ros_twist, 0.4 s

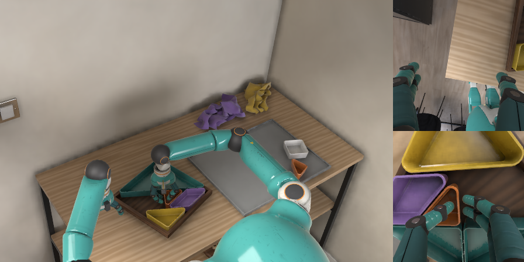R 525 -53 40, -4 -8 -100, 60 80 -9, 14, tips 0 -16 145, 12 15 147, -12 15 146. L 468 275 210, 0 0 -100, 0 -100 0, 126, tips 0 75 145, 12 -74 147, -12 -74 147. Base. Camera -380 828 1469, 50 -57 -65, -71 -70 7

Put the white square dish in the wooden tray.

right_twist: {linear: {x: 0.000, y: 0.000, z: 0.004}, angular: {x: 0.00, y: 0.00, z: 0.00}}
right_gripper: {position: 0.020}
right_thumb: {thumb_x: 0.000, thumb_y: 0.000, thumb_z: 0.000}
right_index: {index_x: 0.000, index_y: 0.000, index_z: 0.000}
right_middle: {middle_x: 0.000, middle_y: 0.000, middle_z: 0.000}
left_twist: {linear: {x: 0.000, y: 0.000, z: 0.000}, angular: {x: 0.00, y: 0.00, z: 0.00}}
left_gripper: {position: 0.126}
left_thumb: {thumb_x: 0.000, thumb_y: 0.000, thumb_z: 0.000}
left_index: {index_x: 0.000, index_y: 0.000, index_z: 0.000}
left_middle: {middle_x: 0.000, middle_y: 0.000, middle_z: 0.000}
cmd_vel: {linear: {x: 0.000, y: 0.000}, angular: {z: 0.000}}
